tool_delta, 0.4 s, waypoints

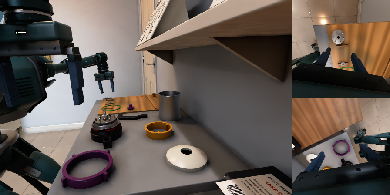R -182 67 286, 0 100 0, -100 0 5, 110. L -256 212 1048, 10 100 2, 99 -10 -13, 65. Base. Camera 286, -1 25 97, 100 4 0

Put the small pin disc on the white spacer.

R500500500 L535485523511498460500
